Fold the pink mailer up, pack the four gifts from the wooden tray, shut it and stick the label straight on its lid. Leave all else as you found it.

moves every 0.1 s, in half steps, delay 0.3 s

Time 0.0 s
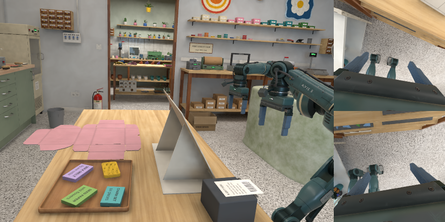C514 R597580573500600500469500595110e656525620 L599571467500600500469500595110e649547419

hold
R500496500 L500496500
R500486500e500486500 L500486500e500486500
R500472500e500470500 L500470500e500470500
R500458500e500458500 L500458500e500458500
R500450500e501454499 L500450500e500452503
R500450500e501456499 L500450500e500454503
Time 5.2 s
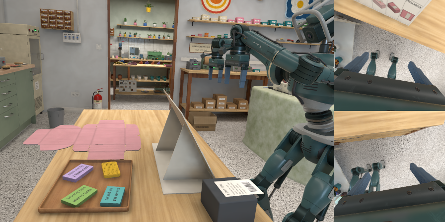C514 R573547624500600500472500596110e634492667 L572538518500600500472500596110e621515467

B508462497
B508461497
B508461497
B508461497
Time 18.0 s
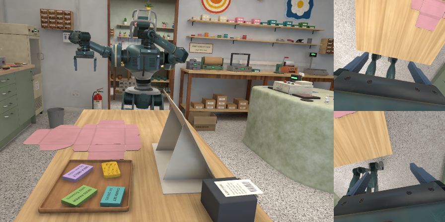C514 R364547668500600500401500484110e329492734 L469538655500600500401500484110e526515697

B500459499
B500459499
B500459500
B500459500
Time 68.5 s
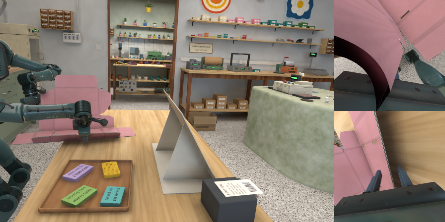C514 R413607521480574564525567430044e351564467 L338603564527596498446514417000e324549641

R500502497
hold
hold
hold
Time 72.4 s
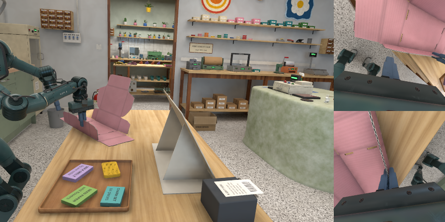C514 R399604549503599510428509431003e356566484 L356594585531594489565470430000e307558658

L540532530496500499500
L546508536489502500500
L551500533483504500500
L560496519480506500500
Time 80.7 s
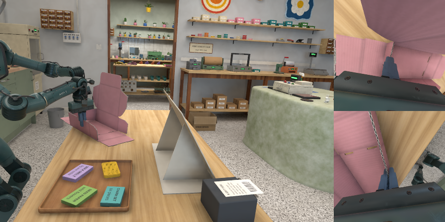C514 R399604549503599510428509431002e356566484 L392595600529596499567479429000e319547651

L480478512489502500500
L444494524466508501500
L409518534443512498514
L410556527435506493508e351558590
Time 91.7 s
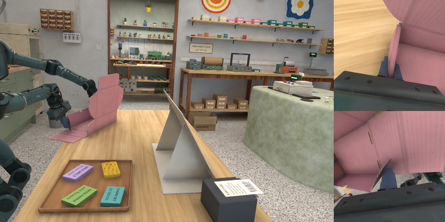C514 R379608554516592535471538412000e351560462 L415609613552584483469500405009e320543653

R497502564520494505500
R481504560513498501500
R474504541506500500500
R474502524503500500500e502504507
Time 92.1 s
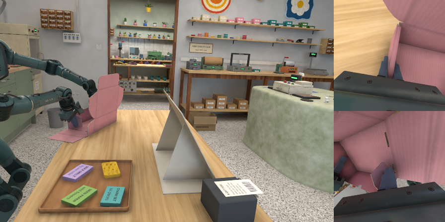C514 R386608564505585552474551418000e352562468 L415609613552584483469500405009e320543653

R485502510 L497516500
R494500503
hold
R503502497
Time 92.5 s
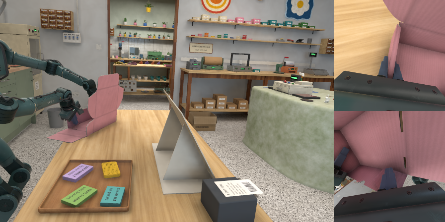C514 R381609574504582557474556421000e352565472 L414609613552584482468500405009e320543653

R524502481499500501500
R546500458496500501500
R544498429491506494500
R531498405490510487500
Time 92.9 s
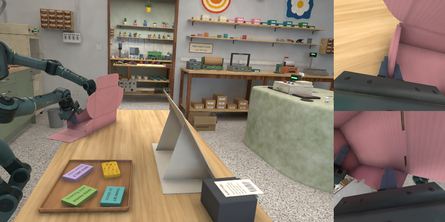C514 R381609574504582557474556421000e352565472 L414609613552584482467500406009e320543653

R525500394500506483500
R528498396512498484500
R537496405522488488500
R550494414530480490500
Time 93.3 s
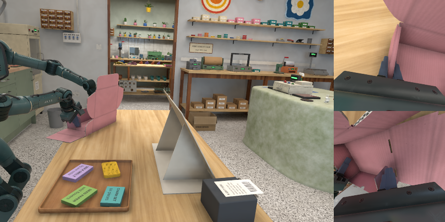C514 R389608559510584553473553420000e350561463 L414609613552584482467500406009e320543653

R568486421532484492500
R582480432534492494500
R589488475524496495500
R582506524510498498500
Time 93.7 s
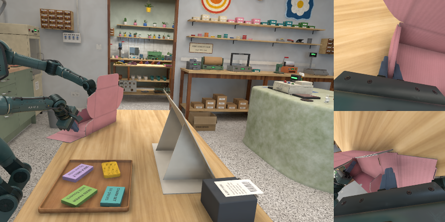C514 R396607539513574565485567427000e340554446 L414609613552584482467500406009e320543653

R543516553503500500500e538522553
R497520555
R462516536497502497500
R444510518494504497500
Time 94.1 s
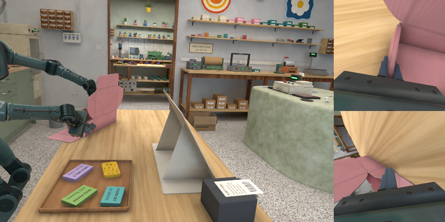C514 R414605532513561578490579439000e343559452 L414609613552584482467500405009e320543653

R442508514486510495500
R448508525477514492500
R457506536472516489500
R465508544467516488500e524494521
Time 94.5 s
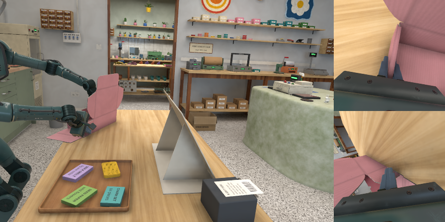C514 R409608540515562577490578438000e342559452 L414609613552584482468500405009e320543653

R478508551467514491500 L499516501
R491504558470510493500
R505502558476508493500
R518502556481508490500
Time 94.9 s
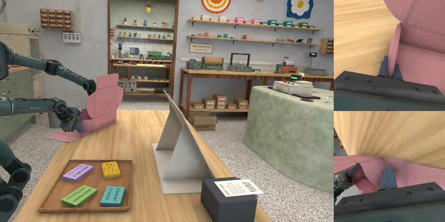C514 R399610546528575560488565425000e344556451 L414609613551584482467500406009e320543653

R533504549484508490500
R547504543486506492500
R553502529490504493500
R548500513493502496500
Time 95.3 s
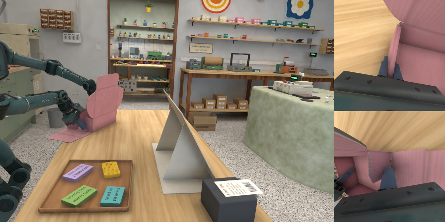C514 R399610558537583543486551415000e351561465 L414609613552584482467500406009e320543653

R533500501494502497500
R517500497
R506502497500500500500
hold
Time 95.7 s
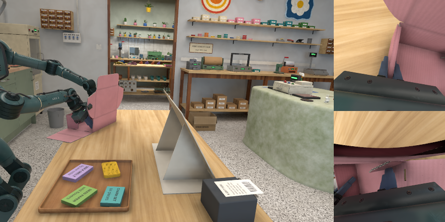C514 R409610565542584535485544412000e356562477 L414609613552584482468500405009e320543653

R487502499503500500500
R469502498506498503500e493500479
R439502485510496507500e481500454
R420500467516494510500e466496428
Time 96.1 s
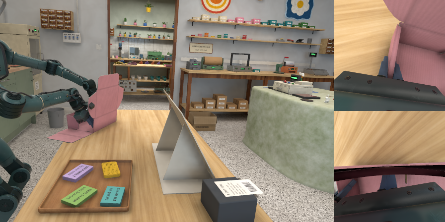C514 R411610564542584534485543411000e357562477 L415609613552584483469500405009e320543653

R434488439521490515500
R462472421524486518500
R485476444519490512500
R495490479
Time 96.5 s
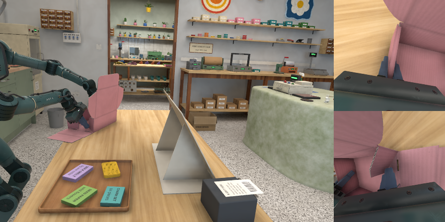C514 R399610561538583541485549414000e352562468 L415609613552584483468500405009e320543653

R501500499
hold
hold
hold
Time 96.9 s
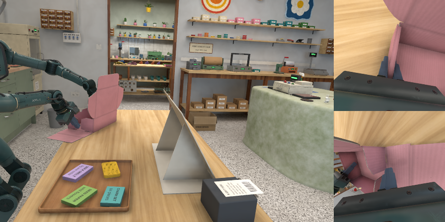C514 R393606550528580554486559420000e346555453 L415609613552584483468500405009e320543653

R460508470512502528514
R424512438525506552510
R424508415529506548500
R441502406526504531507
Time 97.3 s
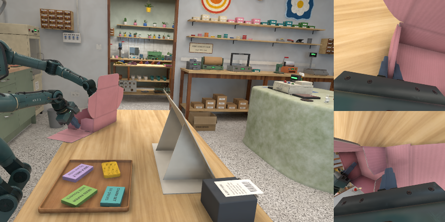C514 R393606549526580554485559421000e346555453 L415609613552584483468500405009e320543653

R456502396522504518500
R467506396519504512512
R475526411517504511500
R478552437514502511518
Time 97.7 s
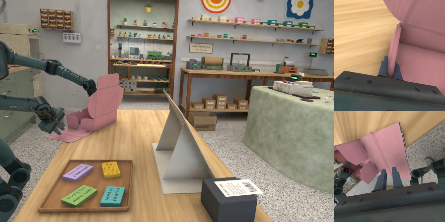C514 R377607531506572569463566434016e333545437 L415609613552584483468500405009e320543653

R487582473510500510500
R499592510506500506523
R506552534
R511496547499500499510
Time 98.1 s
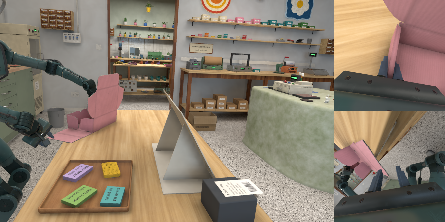C514 R371615514502564577456570443041e324535430 L414609613552584483468500405009e320543653

R515442545496500490500
R516408544494500486500
R521398551494500483500
R522408558496500485500
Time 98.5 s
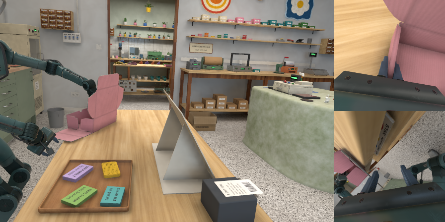C514 R373622521502563578456570444062e326546434 L414609613552584482468500405009e320543653

R515444539
hold
R501498504500500500500
hold
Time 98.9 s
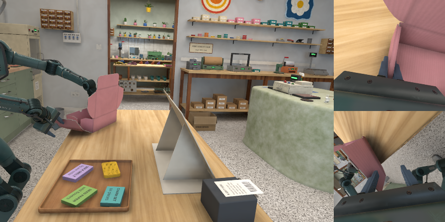C514 R377602531510565575465573441062e328539433 L415609613552584482468500405009e320543653

hold
R513484524498500493500e516502510
R528466546498500487500
R533460557497500483500
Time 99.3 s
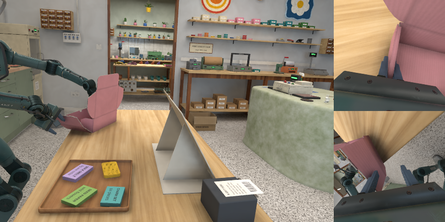C514 R377601532510565575465573441062e329539433 L414609613552584482468500405009e320543653

R535466556497500483500
R538470559497500480500
R539476563497502480500
R538490567498502487500
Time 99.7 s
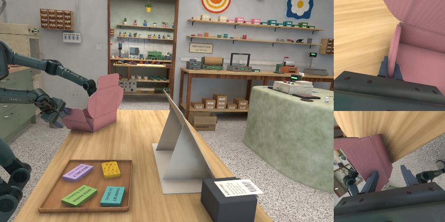C514 R382594541516566574472575440062e334542437 L415609613552584482468500405009e320543653

R534504569497500497503
R525518555485500504503
R518524539472500509493
R512530525455500515500
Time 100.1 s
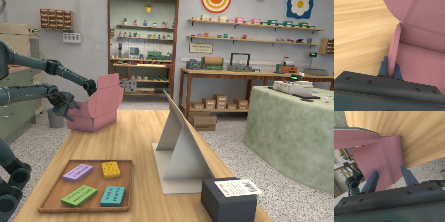C514 R390590555523565572480576438062e343549446 L415609613552584483468500405009e320543653

R507534515441500518491
R507536504437502511500e558480595
R507540496441504498496e544480584
R514540491446506478500
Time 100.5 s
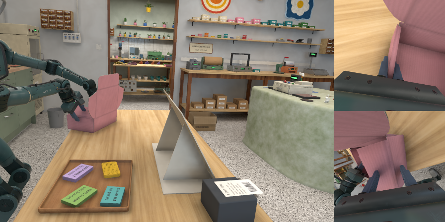C514 R393595562517583554475556421053e354553461 L415609613552584483468500405009e320543653

R517540488449506464490
R517538486453508457500
R515534484458510457481
R512526481467510465500
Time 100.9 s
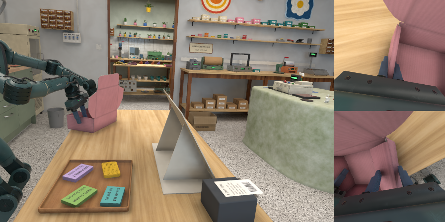C514 R396602562525596515474521406042e363549479 L415609613552584483468500405009e320543652

R508516480477508478490
R505512480487504490490
R503510480493502499490
R501508482496502501490
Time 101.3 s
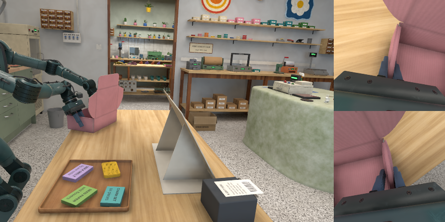C514 R398606559551585487470503405023e366551491 L415609613552584483469500405009e320543652

R501506484494502503492
R503504489
R503500491e504492499
Re504490499
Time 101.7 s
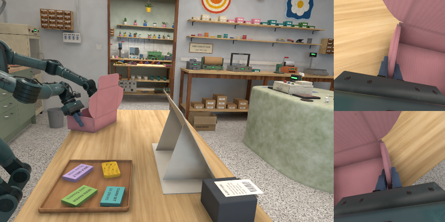C514 R398606557554583484469502405011e365551491 L415609613552584483469500405009e320543652

R503502491499502501497
hold
hold
R503514494
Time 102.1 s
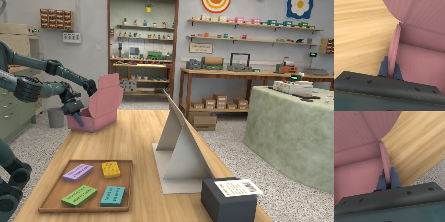C514 R398606556553583483469500405009e366550492 L415609612552584483469500405009e320543652

R503526494
R503538494
R503548491
R501548493499502504507
R501542493
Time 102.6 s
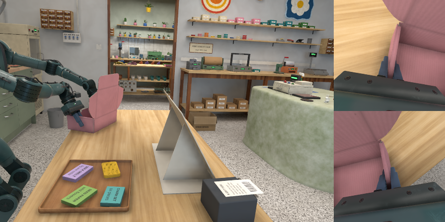C514 R398606556554583483469500405009e366550492 L415609612552584483469500405009e320543652

hold
hold
hold
R503528494 L499514501
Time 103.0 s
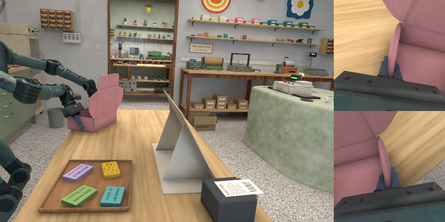C514 R398609556553583483469500405010e365552492 L415609612552584483469500405009e320543652

R501524496497500500490 L500512500
R501516499 L501508499500502500500
R499504499500498500500 L499500499500500500500
R493474499500494500500 L484472499500496500500
R484442496500488500500 L465442499500490500500
R474440495500482500500e508464472 L436440500500482500500
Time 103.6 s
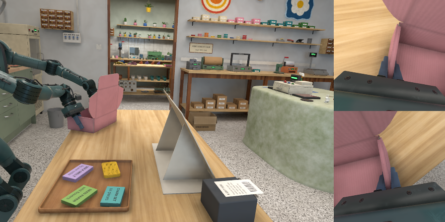C514 R398609556552584483469500405009e365552492 L415609612552584483469500405009e320543652

R467460493500474500500e502474466 L417462500500476500500
R462474494500470500500e498482462 L401476499499472501500
R457476495501470501500 L394476497499470501500
R459476496501470501500 L394474497500470503500e460490536
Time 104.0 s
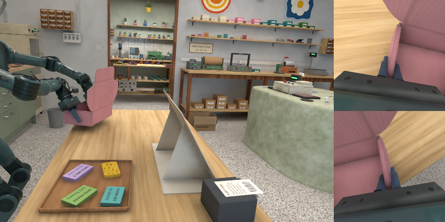C514 R394599555554583488480500402009e366547488 L405599613554584490480501402009e316537660

R460476498501470501500 L398474496499472501500e467488529
R462476499500470500500 L398474493499472501500e473488522
R460476501500470500500 L398474490499472501500
R462476502500472500500 L399476489499472501500
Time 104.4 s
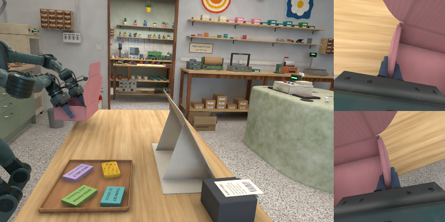C514 R386594554555583502503500400009e366544480 L383593613555584502503501400009e306535669

R465478502500474500500 L406480490499474501500
R477486500500484500500 L442488494499486501500
L479496499
hold
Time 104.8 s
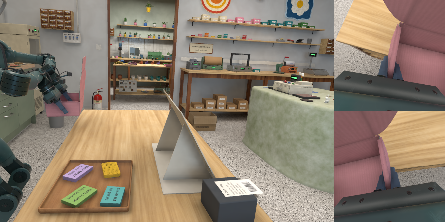C514 R377589555554583514526500403009e365541475 L361588611553584514525500403009e302534673

hold
hold
B501497499
B504492497
B507487495
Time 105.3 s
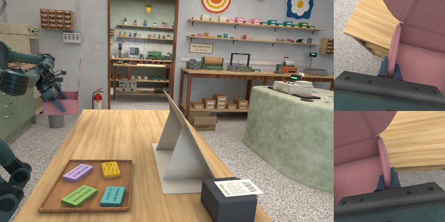C514 R375587555553583517530500405009e364540473 L356586611552584517530500405009e302534673

B510482493
B513477491
B515473489
B517470488
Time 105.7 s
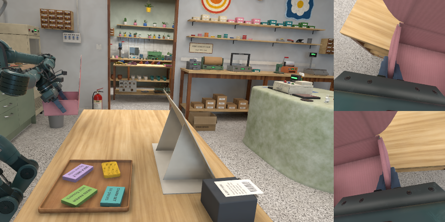C514 R377587552553583517530500404009e366540470 L359586608552584516529500404009e305534670

B518467487
B519464486
B520463485
B520463485
